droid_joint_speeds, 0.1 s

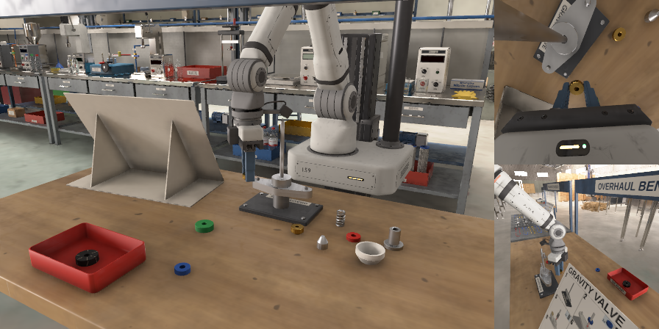R joints 5 22 114 0 44 -137, 525 -38 108, -1 0 -100, 74 68 -1, 27. Torso joints 505. Base. Camera 1275 421 420, -81 -50 -31, -52 85 -1

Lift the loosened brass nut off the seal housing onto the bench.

[-0.12, 0.15, -0.09, -0.02, -0.12, 0.82, 0.81, 0.000, 0.000, 0.000, 0.00]
